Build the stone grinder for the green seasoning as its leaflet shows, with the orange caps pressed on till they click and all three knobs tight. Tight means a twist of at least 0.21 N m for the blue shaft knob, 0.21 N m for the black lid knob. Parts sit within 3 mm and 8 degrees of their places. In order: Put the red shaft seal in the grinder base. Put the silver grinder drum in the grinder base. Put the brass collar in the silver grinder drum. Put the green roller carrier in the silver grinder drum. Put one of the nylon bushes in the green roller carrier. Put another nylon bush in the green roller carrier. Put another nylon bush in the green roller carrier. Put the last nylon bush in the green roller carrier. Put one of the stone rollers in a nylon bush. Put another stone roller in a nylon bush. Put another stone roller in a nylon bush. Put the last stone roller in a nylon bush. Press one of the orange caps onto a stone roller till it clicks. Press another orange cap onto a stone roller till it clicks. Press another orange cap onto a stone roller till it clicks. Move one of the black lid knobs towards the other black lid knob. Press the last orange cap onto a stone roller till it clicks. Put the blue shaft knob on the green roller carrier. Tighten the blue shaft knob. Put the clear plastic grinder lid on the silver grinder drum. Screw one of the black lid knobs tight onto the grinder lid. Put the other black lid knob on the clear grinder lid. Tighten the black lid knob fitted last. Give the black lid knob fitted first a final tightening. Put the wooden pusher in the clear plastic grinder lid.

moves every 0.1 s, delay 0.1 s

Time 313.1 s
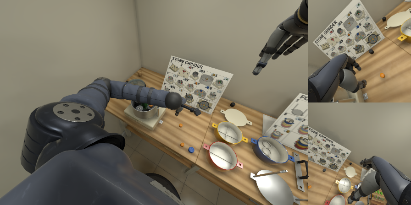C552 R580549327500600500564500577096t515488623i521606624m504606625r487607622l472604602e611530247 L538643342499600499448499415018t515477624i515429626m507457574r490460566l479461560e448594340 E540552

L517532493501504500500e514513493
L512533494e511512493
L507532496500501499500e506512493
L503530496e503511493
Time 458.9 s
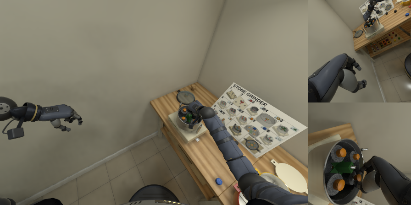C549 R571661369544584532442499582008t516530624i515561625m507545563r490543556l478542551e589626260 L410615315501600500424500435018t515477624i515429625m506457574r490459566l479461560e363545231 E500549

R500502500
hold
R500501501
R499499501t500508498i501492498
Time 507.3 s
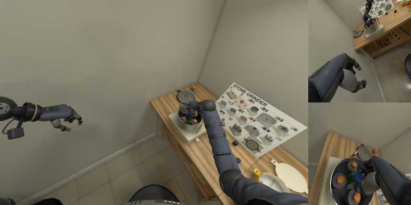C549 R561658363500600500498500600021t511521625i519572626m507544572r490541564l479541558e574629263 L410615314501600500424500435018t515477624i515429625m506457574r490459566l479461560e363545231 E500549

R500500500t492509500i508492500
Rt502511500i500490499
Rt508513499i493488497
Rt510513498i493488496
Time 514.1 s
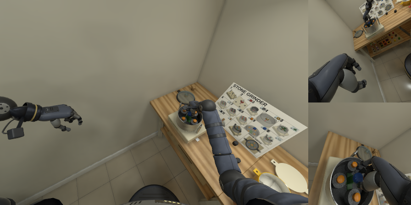C549 R561658363500600500498500600009t503529625i526562626m507544572r490541564l479541558e574629263 L410615314501600500424500435018t515477624i515429625m506457574r490459566l479461560e363545231 E500549

Rt512512496i493491496
Rt511513496
Ri497489497
Rt502499499i497502500
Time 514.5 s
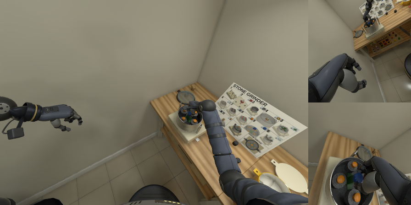C549 R561658363500600500498500600015t513526625i517566625m507544572r490541564l479541558e574629263 L410615314501600500424500435018t515477624i515429625m506457574r490459566l479461560e363545230 E500549

Rt501496499i498505500
Rt499496500i500505500
R500500500t494498500i505503500
Rt487501500i512498500
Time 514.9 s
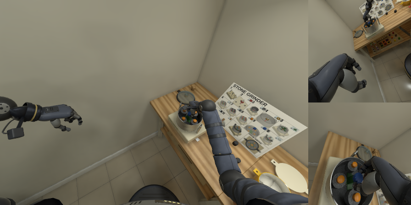C549 R561658363500600500498500600021t515522624i515571625m507544572r490541564l479541558e574629263 L410615315501600500424500435018t515477624i515429625m506457574r490459566l479461560e363545231 E500549

Rt484506500i516494500
Rt486508500i513492500
Rt495510500i505491499
Rt505512500i497489498
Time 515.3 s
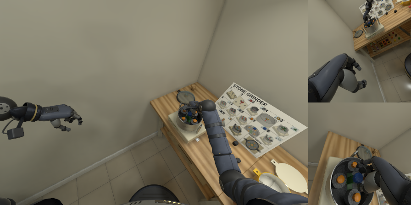C549 R561658363500600500498500600014t498526624i532566626m507544572r490541564l479541558e574629263 L410615314501600500424500435018t515477624i515429625m506457574r490459566l479461560e363545231 E500549

Rt510513499i492487497
Rt512509500i494491498
hold
Rt512508499i495493497
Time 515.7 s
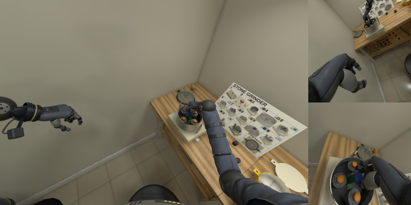C549 R561658363500600500498500600005t499532625i530559625m507544572r490541564l479541558e574629264 L410615315501600500424500435018t515477624i515429625m506457574r490459566l479461560e363545231 E500549

Rt512508499i493493497
Rt513508498i492493497
Rt513509497i492492496
Rt513511496i493491496
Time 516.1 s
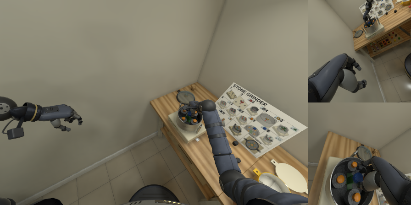C549 R561658363500600500498500600011t505528625i524564626m507544572r490541564l479541558e574629263 L410615314501600500424500435018t515477624i515429625m506457574r490459566l479461560e363545231 E500549

Rt512512496i494490496
Rt510513497i496489497
Rt504500500i497502500
Rt502497500i499504501
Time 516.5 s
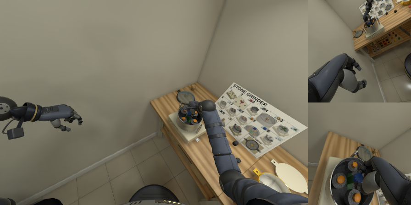C549 R561658363500600500498500600015t515526625i516567625m507544572r490541564l479541558e574629263 L410615314501600500424500435018t515477624i515429625m506457574r490459566l479461560e363545230 E500549

Rt500496499i499505500
Rt497497500i503503500
Rt490500500i509500500
Rt484504500i515496500
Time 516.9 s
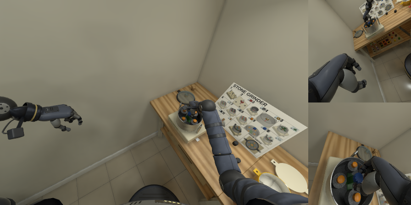C549 R561658363500600500498500600021t513522624i517571626m507544572r490541564l479541558e574629263 L410615315501600500424500435018t515477624i515429625m506457574r490459566l479461560e363545231 E500549

Rt484508500i515492500
Rt491509500i508492500
Rt502511500i500490499
Rt509513499i494488497
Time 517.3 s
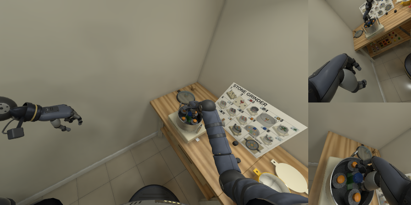C549 R561658363500600500498500600011t496528625i533564626m507544572r490541564l479541558e574629263 L410615314501600500424500435018t515477624i515429625m506457574r490459566l479461560e363545231 E500549

Rt511513498i493488496
Rt511508499i494492497
Rt511507499i494493497
Rt512507499i494493497
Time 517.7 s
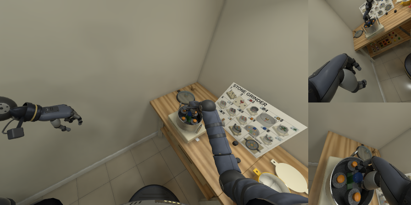C549 R561658363500600500498500600004t499532624i530559625m507544572r490541564l479541558e574629263 L410615315501600500424500435018t515477624i515429625m506457574r490459566l479461560e363545231 E500549

Rt512508498i493493497
Rt513509498i493493497
Rt513510497i493492496
Rt513511497i494490497
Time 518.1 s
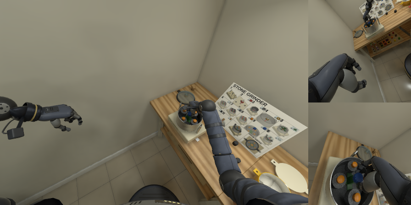C549 R561658363500600500498500600012t506527625i523564626m507544572r490541564l479541558e574629263 L410615314501600500424500435018t515477624i515429625m506457574r490459566l479461560e363545230 E500549

Ri495489497
Rt509513497
Rt503498500i497503500
Rt502495500i499505500
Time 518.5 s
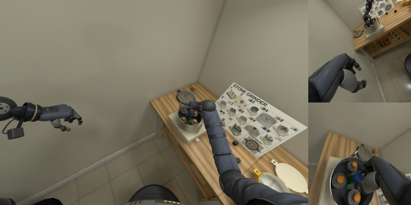C549 R561658363500600500498500600014t514526625i516567626m507544572r490541564l479541558e574629263 L410615314501600500424500435018t515477624i515429625m506457574r490459566l479461560e363545230 E500549

Rt499495500i501505500
Rt493498500i507502500
Rt486503500i513498500
Rt484507500i516493500
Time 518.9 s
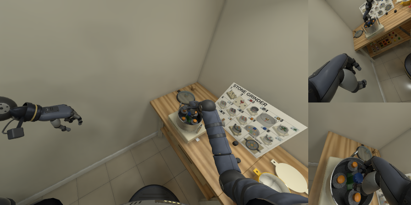C549 R561658363500600500498500600022t513521625i517572626m507544572r490541564l479541558e574629263 L410615315501600500424500435018t515477624i515429625m506457574r490459566l479461560e363545231 E500549

Rt488509499i511492499
Rt497510499i503491499
Rt506512499i496489498
Rt510513499i493487497
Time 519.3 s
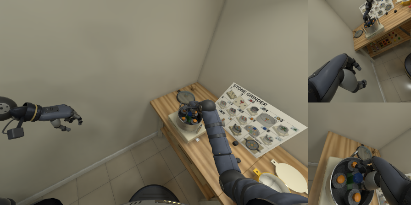C549 R561658363500600500498500600007t497531624i532561625m507544572r490541564l479541558e574629263 L410615314501600500424500435018t515477624i515429625m506457574r490459566l479461560e363545231 E500549

Rt511509500i494492498
Rt511507500
Rt512507499i494493497
Rt512508498i493493497
